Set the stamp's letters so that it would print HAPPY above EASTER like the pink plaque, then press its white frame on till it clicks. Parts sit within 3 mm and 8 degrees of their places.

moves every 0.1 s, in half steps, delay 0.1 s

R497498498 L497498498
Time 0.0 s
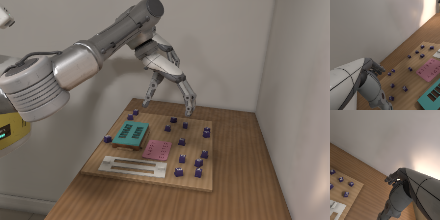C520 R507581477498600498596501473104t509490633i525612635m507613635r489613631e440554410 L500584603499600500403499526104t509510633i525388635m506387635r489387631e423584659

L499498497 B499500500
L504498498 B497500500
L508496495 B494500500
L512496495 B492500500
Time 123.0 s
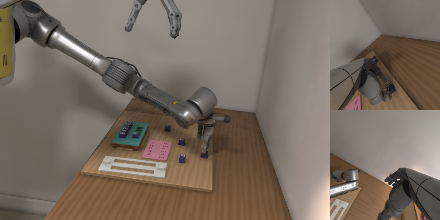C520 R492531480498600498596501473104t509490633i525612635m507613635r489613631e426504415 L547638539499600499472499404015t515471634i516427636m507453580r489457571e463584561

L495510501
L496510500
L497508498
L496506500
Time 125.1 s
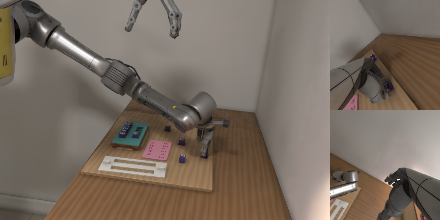C520 R492531480498600498596501473104t509490633i525612635m507613635r489613631e426504415 L547642539499600499472499404006t516466634i517435635m507453574r489457565e462585560

L496480500t501489497m500500497r500499497
L495468501500502500500
L492458502500506500500t501489497m500500497r500499498
L490458506500514500500e506494536
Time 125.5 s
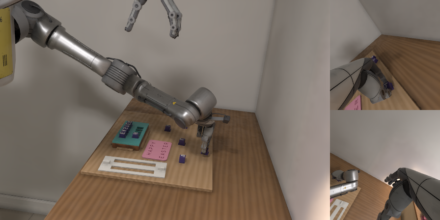C520 R493531480498600498596501473104t509490633i525612635m507613635r489613631e426504415 L546637539499600499470499404006t516466634i517435635m507453571r489455562e463584562

L487466506500524500500t501489497m500499498r500499499
L485474505499532502500
L484478507499534502500
L480480509500534500500
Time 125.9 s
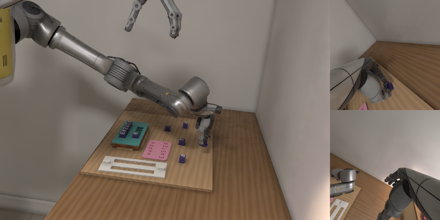C520 R492531480498600498596501473104t509490633i525612635m507613635r489613631e426504415 L544630540499600500453499412007t516466634i517435635m507452568r489454561e463585573

L479482508498534499500
L475482511499534502500
L472482511499534502500
L471484513500534500500e489496558
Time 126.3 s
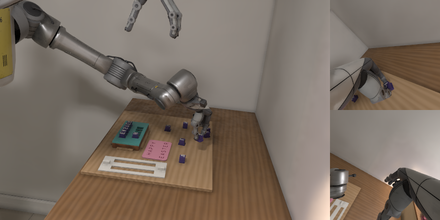C520 R493531480498600498596502473104t509490633i525612635m507613635r489613631e426504415 L539627542499600500431499427007t516466634i517435635m507452568r489454561e461587586

L467486516500534500500
L465486516499532502500
L462488517499532502500
L462490517499534502500
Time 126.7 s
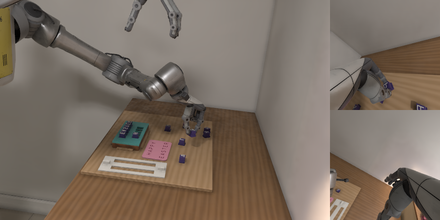C520 R492531481498600498596501473104t509490633i525612635m507613635r489613631e426504414 L532624545499600500415499447007t516466634i517435635m507452568r489454561e457587600

L461490519499534502500
L458490519499534502500
L457492521499534502500
L455492520500534500500e473484561
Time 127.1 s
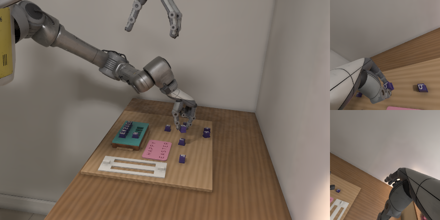C520 R493531481498600498596502473104t509490633i525612635m507613635r489613631e426504414 L524622550499600500404499470007t516466634i517435635m507452568r489454561e451586614

L457490518500534500500
L457492518499534502500
L455494517499534502500
L455496517499534502500
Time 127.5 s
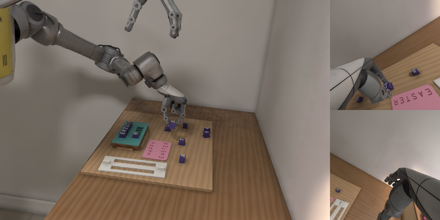C520 R493531481498600498596502473104t509490633i525612635m507613635r489613631e426504415 L515621554499600501400499496007t516466634i517435635m507452568r489454561e444583627

L455496520497532501500
L455496520497532501500
L458498519500534500500
L462498517500534500500e473460542
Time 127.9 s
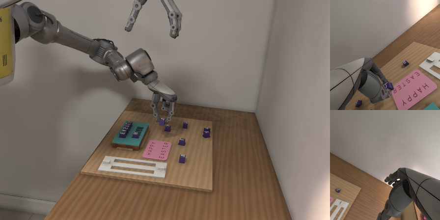C520 R492531481498600498596501473104t509490633i525612635m507613635r489613631e426504414 L505621558499600501402499521007t516466634i517435635m507452568r489454561e436578639

L465496516499534502500
L465496516499534502500
L465498516499534502500
L467498516499534502500
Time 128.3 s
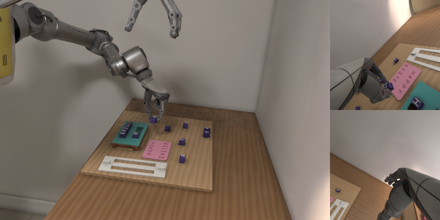C520 R493531481498600498596502473104t509490633i525612635m507613635r489613631e426504414 L498620562499600501411499546007t516466634i517435635m507452568r489454561e429569648

L470500515499532502500
L472500511500532500500
L475502511500534500500
L478502510499534502500
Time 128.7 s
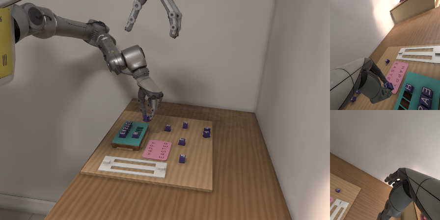C520 R493531481498600498596501473104t509490633i525612635m507613635r489613631e426504414 L492621565500600502426499567007t516466634i517435635m507452568r489454561e424560654

L479500508499534502500
L482502508499534502500
L483502506498534499500
L484504507500534500500
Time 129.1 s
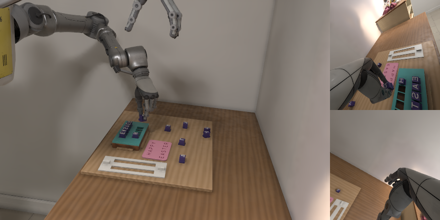C520 R493531481498600498596501473104t509490633i525612635m507613635r489613631e426504414 L488622567500600501445499584007t516466634i517435635m507452568r489454561e423552656

L487504506500534500500
L488504505501532503500
L490504501501534503500
L492506502500534500500
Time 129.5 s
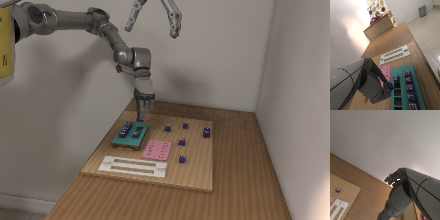C520 R493531481498600498596501473104t509490633i525612635m507613635r489613631e426504414 L485623568500600501468499595007t516466634i517435635m507452568r489454561e424547656

L492506502500534500500
L493506500500534500500
L496506500500534500500
L496506500502532501500
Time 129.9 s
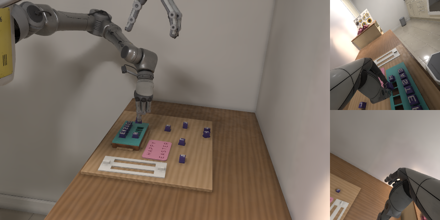C520 R493531481498600498596501473104t509490633i525612635m507613635r489613631e426504414 L484625569500600501494499600007t516466634i517435635m507452568r489454561e427548654

L496508500502528501500
L497512498500520500500
L497518498
L497518498
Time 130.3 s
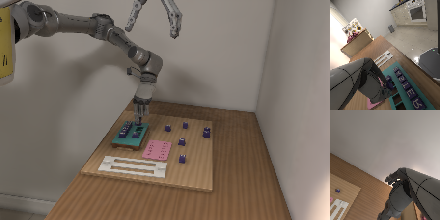C520 R493531481498600498596501473104t509490633i525612635m507613635r489613631e426504414 L484628569500600501512499599007t516466634i517435635m507452568r489454561e430552652

hold
hold
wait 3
L498498499
hold
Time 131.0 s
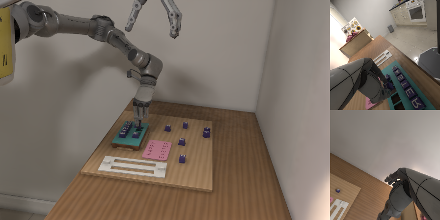C520 R493531481498600498596501473104t509490633i525612635m507613635r489613631e426504414 L484630569500600501512499599007t516466634i517435635m507452568r489454561e430554651

Lt502488497i501510497r500499499
hold
hold
L499504497500498500500
L501510498
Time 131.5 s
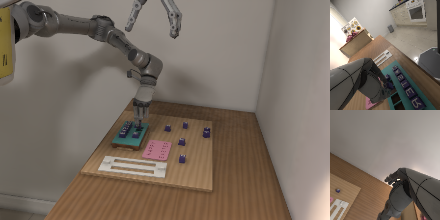C520 R493531481498600498596501473104t509490633i525612635m507613635r489613631e426504414 L484630569500600501511499599006t516466634i517435636m507452568r489453560e430554651

L499512497
L499512497
L498512499
L497510498
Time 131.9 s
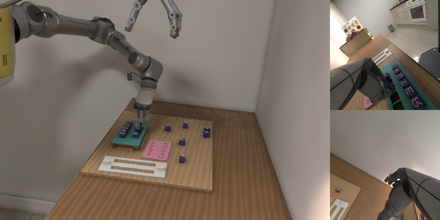C520 R493531481498600498596501473104t509490633i525612635m507613635r489613631e426504414 L485633569500600501511499599006t516466634i517435636m507452568r489453560e431556651

L497506498
hold
hold
hold
L498498499500498500500
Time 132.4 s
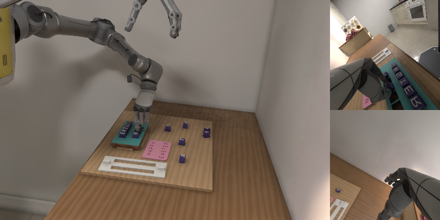C520 R493531481498600498596501473104t509490633i525612635m507613635r489613631e426504414 L485635568500600501511499599006t516466634i517435636m507452568r489453560e431557650

L497500501
hold
L496500500
L496502500
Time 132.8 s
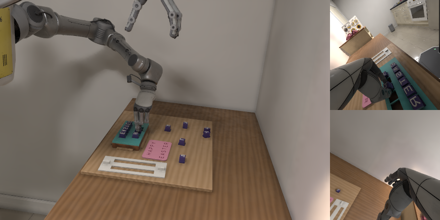C520 R493531481498600498596501473104t509490633i525612635m507613635r489613631e426504414 L485635569500600501510499600006t516466634i517435636m507452568r489453560e431557650

hold
L498500499
hold
L498500499
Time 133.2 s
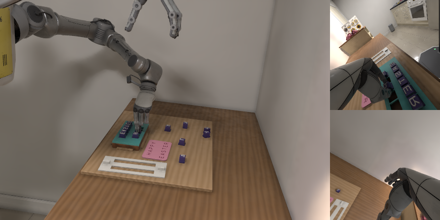C520 R493531481498600498596501473104t509490633i525612635m507613635r489613631e426504414 L485636569500600501510499600006t516466634i517435636m507452568r489453560e431557650

L498500499
L498500499
L498500499
hold
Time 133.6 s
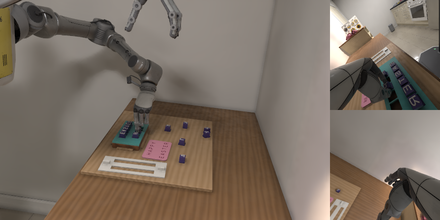C520 R493531481498600498596501473104t509490633i525612635m507613635r489613631e426504414 L485636569500600501510499600006t516466634i517435636m507452568r489453560e431558650

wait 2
Lt501494499i501505499
L498500499t500500499i500501500
Lt500501500i500499500
hold
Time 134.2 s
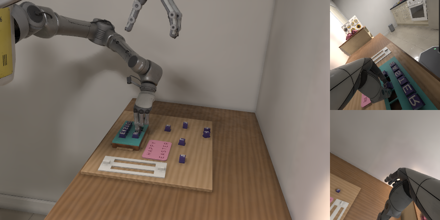C520 R493531481498600498596501473104t509490633i525612635m507613635r489613631e426504414 L485637569500600501510499600007t516466634i517434636m507452568r489453560e431558650

Lt500501500i500499499
Lt500501500
Lt499504500i499496500
hold
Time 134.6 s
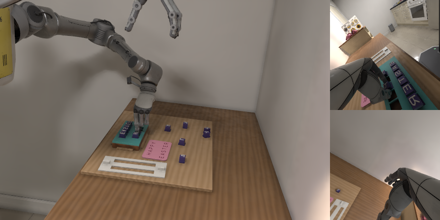C520 R493531481498600498596501473104t509490633i525612635m507613635r489613631e426504414 L485637569500600501510499600010t516468634i517432635m507452568r489453560e431558650

Lt500502500i500496500m500500502r500501503
Lm500501505r500501505
L497496498i500499500m500501504r500501506
Lm500501507r500501506
